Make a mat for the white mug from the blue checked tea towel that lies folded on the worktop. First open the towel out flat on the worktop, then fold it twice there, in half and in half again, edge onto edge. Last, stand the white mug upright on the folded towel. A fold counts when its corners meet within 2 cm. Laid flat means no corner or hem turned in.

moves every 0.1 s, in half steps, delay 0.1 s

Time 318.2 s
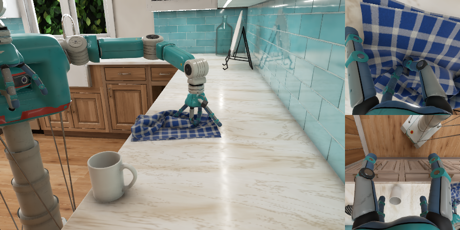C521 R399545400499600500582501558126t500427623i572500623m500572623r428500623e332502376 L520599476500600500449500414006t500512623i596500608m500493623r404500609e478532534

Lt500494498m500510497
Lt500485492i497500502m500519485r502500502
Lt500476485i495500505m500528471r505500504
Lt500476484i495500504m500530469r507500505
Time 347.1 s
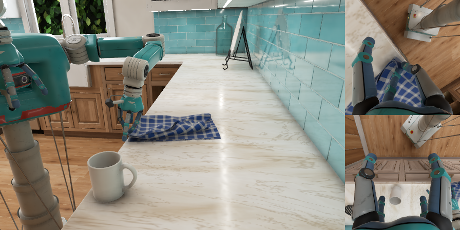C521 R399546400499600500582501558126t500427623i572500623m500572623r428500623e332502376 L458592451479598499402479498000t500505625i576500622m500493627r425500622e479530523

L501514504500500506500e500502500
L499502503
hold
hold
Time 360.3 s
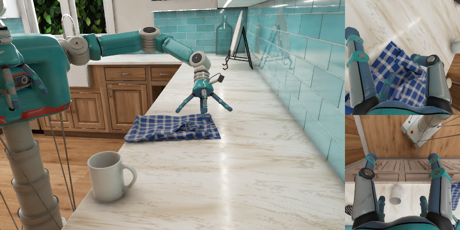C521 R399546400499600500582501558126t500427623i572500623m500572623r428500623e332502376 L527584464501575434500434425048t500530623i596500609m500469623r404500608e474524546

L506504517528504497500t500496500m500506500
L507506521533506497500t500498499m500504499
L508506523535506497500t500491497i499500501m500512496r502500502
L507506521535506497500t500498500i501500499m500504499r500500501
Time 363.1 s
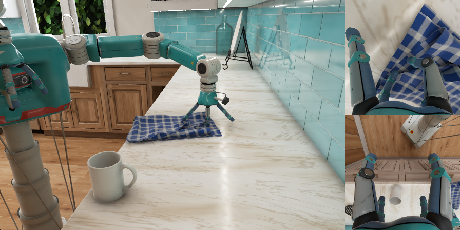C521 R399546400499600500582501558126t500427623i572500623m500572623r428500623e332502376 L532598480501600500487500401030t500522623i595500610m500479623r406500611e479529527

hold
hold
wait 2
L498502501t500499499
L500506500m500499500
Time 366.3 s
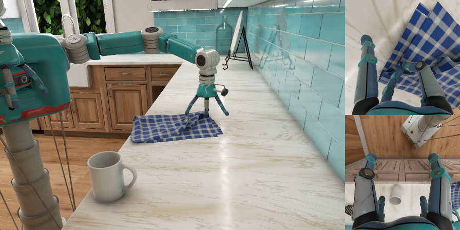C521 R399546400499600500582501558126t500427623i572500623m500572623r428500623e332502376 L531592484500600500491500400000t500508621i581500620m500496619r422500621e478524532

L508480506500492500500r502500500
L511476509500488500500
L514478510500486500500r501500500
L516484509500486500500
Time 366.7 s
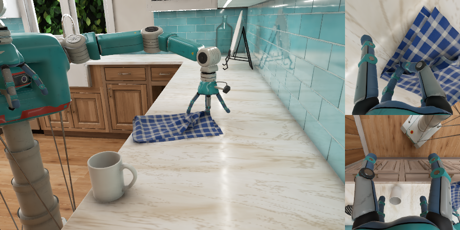C521 R399546400499600500582501558126t500427623i572500623m500572623r428500623e332502376 L532590485500600500495500400000t500508621i581500620m500496619r425500622e478523531

L516490509500486500500
L511494507500490500500
hold
L499496503
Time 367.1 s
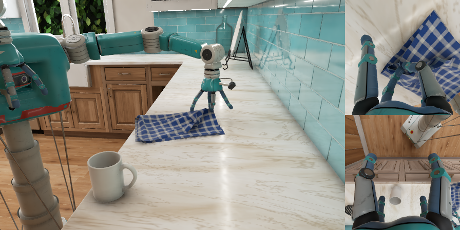C521 R399546400499600500582501558126t500427623i572500623m500572623r428500623e332502376 L536587487500600500506500400000t500508621i581500620m500496619r425500622e479523529

hold
hold
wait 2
L498506507499498498500
L498516513
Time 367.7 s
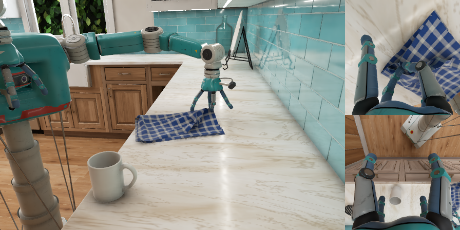C521 R399546400499600500582501558126t500427623i572500623m500572623r428500623e332502376 L536587487500600500506500400000t500508621i581500620m500496619r425500622e479523530

L498522513500496500500
L498522511
L497520510
L497518510500498500500
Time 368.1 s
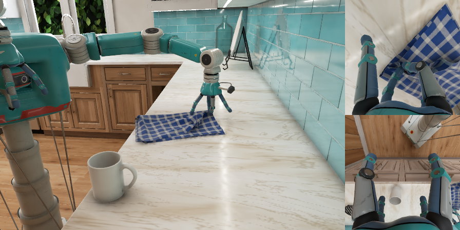C521 R399546400499600500582501558126t500427623i572500623m500572623r428500623e332502376 L536593489500600500508500400000t500508621i581500620m500496619r425500622e478525531

L496518508
L496518508500498500500
L498510505
hold
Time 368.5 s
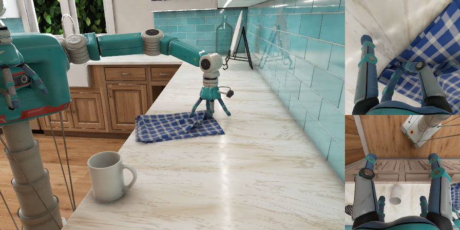C521 R399546400499600500582501558126t500427623i572500623m500572623r428500623e332502376 L535597491500600500510500400000t500508621i581500620m500496619r425500622e478526532

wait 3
Lt500485489m500519486r497500499
Lt500496496i509500494m500505496r491500495
Lt500508501i514500490m500490503r483500490
Lt500511502i512500491m500485504
Lt500512503i506500495m500482505r490500493
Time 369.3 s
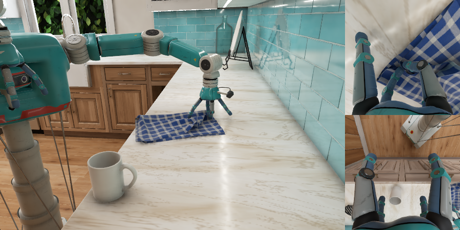C521 R399546400499600500582501558126t500427623i572500623m500572623r428500623e332502376 L535597491500600500510500400005t500512621i589500615m500493619r413500616e478527532

Lt500506501i504500496m500489503r493500494
Li504500496m500496501
hold
L500498500498502501500
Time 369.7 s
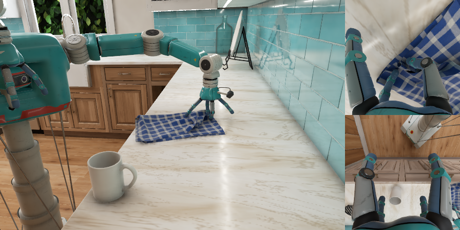C521 R399546400499600500582501558126t500427623i572500623m500572623r428500623e332502376 L535597491500600500510500400027t500520623i595500610m500480623r405500609e478527532

L504498499498508501500
L506498500500514500500
L510498499500518500500
L508500497500516500500
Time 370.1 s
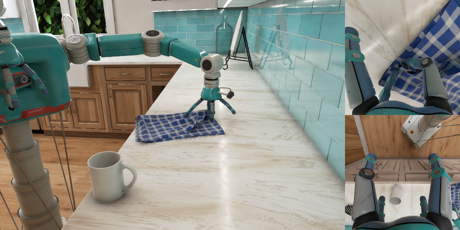C521 R399546400499600500582501558126t500427623i572500623m500572623r428500623e332502376 L537597491500600500502500400027t500520623i596500608m500480623r404500608e478527531

L506500498499512498500
L504498501499508498500
hold
hold
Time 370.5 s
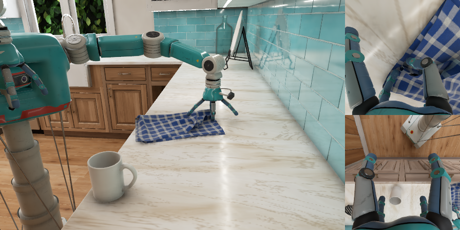C521 R399546400499600500582501558126t500427623i572500623m500572623r428500623e332502376 L538598490500600500494500400027t500520623i596500608m500480623r404500608e479528529

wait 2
L498502501
L500506500501498502500
L501506502
Lt500503501m500497501
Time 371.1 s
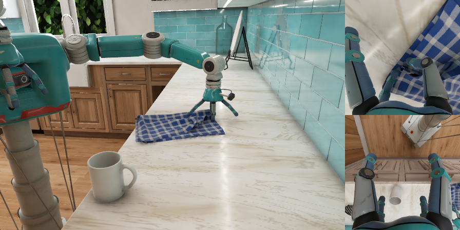C521 R399545400499600500582501558126t500427623i572500623m500572623r428500623e332502376 L538599490500600500495500400026t500520623i596500608m500480623r404500608e479529529

L499502503500498500500t500504501m500496501
L498502505t500507501m500493501
L498502507500496500500m500492501
L498502507500496500500t500507500m500491501
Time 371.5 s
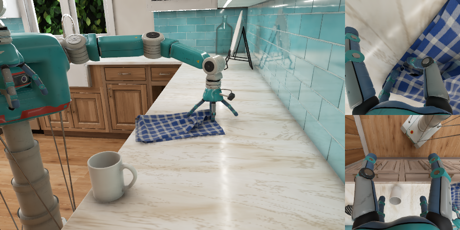C521 R399546400499600500582501558126t500427623i572500623m500572623r428500623e332502376 L538599491500600500496500400030t500523623i596500608m500479622r404500608e479529529

L498502507500496500500t500508500m500490501
L498502507t500509500m500489501
L498502507500498500500t500508501m500489501
L499502509500498500500t500508501m500487501
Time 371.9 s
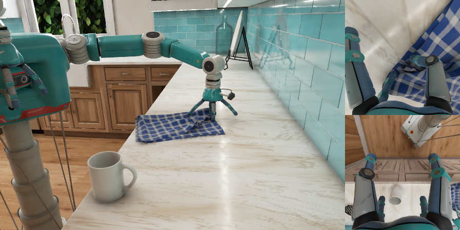C521 R399546400499600500582501558126t500427623i572500623m500572623r428500623e332502376 L538599491500600500499500400045t500531622i596500608m500472622r404500608e479529530

L499502509500496500500m500488501
L498502507t500508500m500488501
L498502507m500490501
L499502509500498500500t500507500m500489501
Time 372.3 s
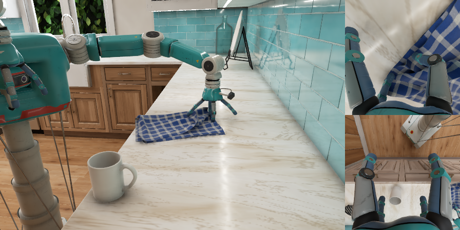C521 R399546400499600500582501558126t500427623i572500623m500572623r428500623e332502376 L538599493500600500501500400059t500537623i596500608m500464622r404500608e479528531

L499502509t500503500m500495501
L499502509500498500500t500499500m500500501r500500501
L498502507t500500501
L498502507500498500500t500498500m500503500
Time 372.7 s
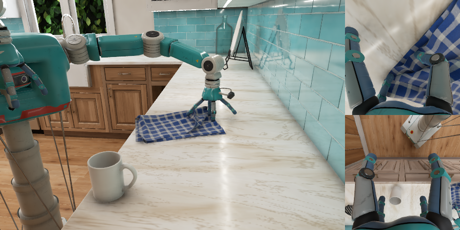C521 R399546400499600500582501558126t500427623i572500623m500572623r428500623e332502376 L538599494500600500502500400063t500540623i596500608m500463622r404500608e478528532

L496502508m500500501
L497502510t500499500m500497501
Lt500501500m500494501
L499498504t500496500m500503500
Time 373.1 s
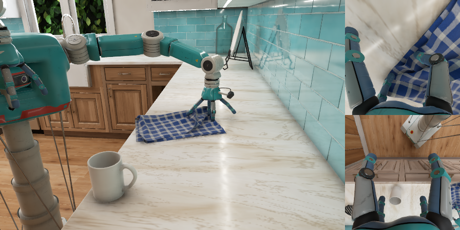C521 R399546400499600500582501558126t500427623i572500623m500572623r428500623e332502376 L537599495500600500503500400061t500540623i596500608m500465623r404500609e478528533

L498482501t500488500
L497460497m500506500
L487438479t500495500
L477430463500502500500t500496500m500504500
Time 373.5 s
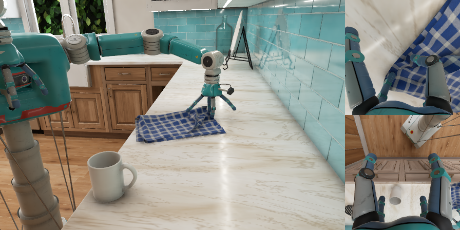C521 R399546400499600500582501558126t500427623i572500623m500572623r428500623e332502376 L537593494500600500503500400048t500529623i596500608m500468623r404500609e478526533

L479438465m500504500
L484454472500502500500t500496499m500505499
L490474484t500487495i498500502m500518493r503500502
Lt500498499i500500501m500503499r500500499
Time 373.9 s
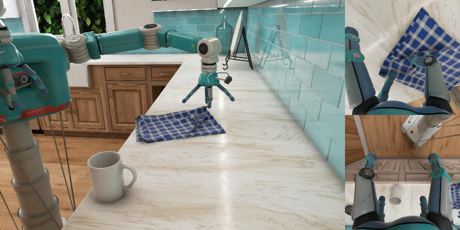C521 R399546400499600500582501558126t500427623i572500623m500572623r428500623e332502376 L533582487500600500501500400039t500526622i596500608m500474622r404500609e478521533

L498496501t500494498i499500502m500509497r502500502
Lt500507503i501500500m500492504r498500498
Lt500501502m500497503
L493496498500494500500t500501501m500498502
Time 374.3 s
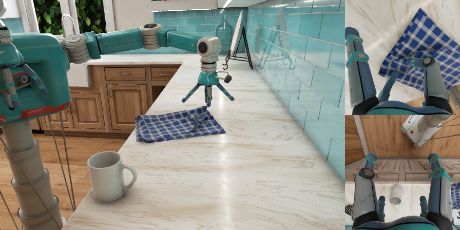C521 R399546400499600500582501558126t500427623i572500623m500572623r428500623e332502376 L533581487500600500501500400027t500521621i596500609m500481620r404500609e478520533

L487496494500488500500t500491497i498500501m500512496r501500500
L478494486500480500500t500498499i500500499m500503499r497500497
L472494480500470500500t500493498i497500502m500510496r498500498
L469494477500466500500t500502501i502500499m500498501r495500496
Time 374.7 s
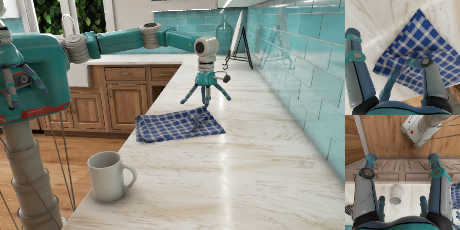C521 R399546400499600500582501558126t500427623i572500623m500572623r428500623e332502376 L529581484500600500513500401022t500518621i594500610m500483620r408500613e477520534

L467494477500466500500t500497500i500500501m500505499r497500498
L467492477500466500500t500505503i502500499m500493504r495500495
L466492476500466500500t500504502r497500497
L466494476500466500500r498500498
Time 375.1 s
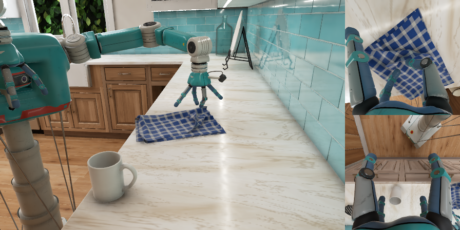C521 R399546400499600500582501558126t500427623i572500623m500572623r428500623e332502376 L522580479500600500539500408022t500519622i596500609m500483622r405500610e477518535

L466494476500466500500
L467494477500466500500e499492496
L467494477500466500500m500499500e500492494
L467492477498464501500e501496496
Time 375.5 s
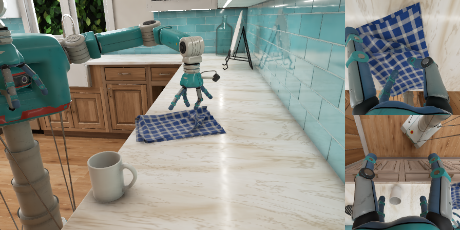C521 R399546400499600500582501558126t500427623i572500623m500572623r428500623e332502376 L515579473500600501562500421029t500522623i596500609m500479623r404500608e477517534

L469494477498464501500e501498496
L467498477500466500500e501496491
L465498478500466500500
L465498478500466500500
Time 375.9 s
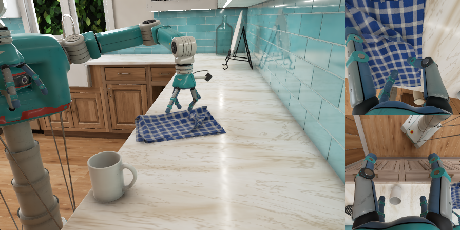C521 R399546400499600500582501558126t500427623i572500623m500572623r428500623e332502376 L508579468500600500580500440030t500522623i596500609m500478623r404500608e477516533

L468500479501466502500
L468502481500466500500
L466504482500466500500
L464506483500466500500
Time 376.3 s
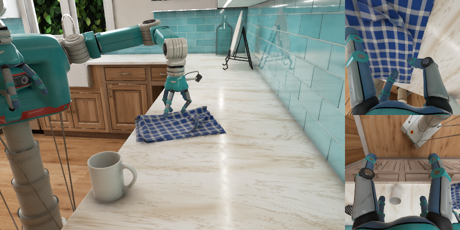C521 R399546400499600500582501558126t500427623i572500623m500572623r428500623e332502376 L501580463500600500593500464030t500522623i596500609m500478623r404500608e477516531

L464508483500466500500
L467508484500466500500
L467510484500464500500
L465512484500464500500
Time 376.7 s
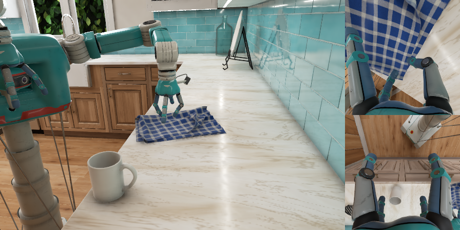C521 R399546400499600500582501558126t500427623i572500623m500572623r428500623e332502376 L493582459500600500599500489030t500522623i596500609m500478623r404500608e478517529

L465512484500466500500
L466512486500466500500
L466512488500468500500
L473510490500476500500
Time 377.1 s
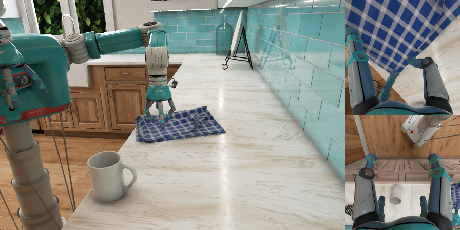C521 R399546400499600500582501558126t500427623i572500623m500572623r428500623e332502376 L486585455500600500599500516030t500522623i596500609m500478623r404500608e478518526

L483506493500482500500
L490502497
hold
hold
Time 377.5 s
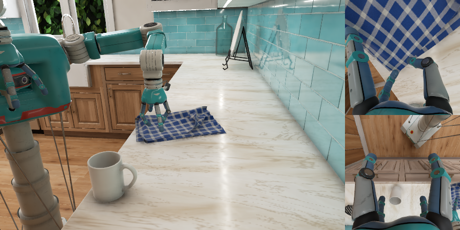C521 R399546400499600500582501558126t500427623i572500623m500572623r428500623e332502376 L483587454500600500596500526030t500522623i596500609m500478623r404500608e479519525

hold
L492512496500498500500
L485528493
L482536491500498500500
L484534491
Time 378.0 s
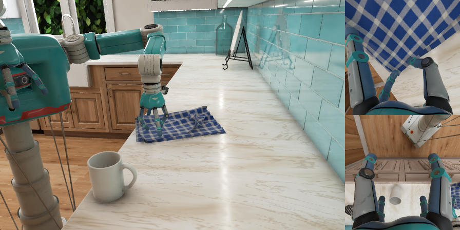C521 R399546400499600500582501558126t500427623i572500623m500572623r428500623e332502376 L481591452500600500596500527030t500522623i596500609m500478623r404500608e479521523

L490524495
L496518499
L498516501
L498514501
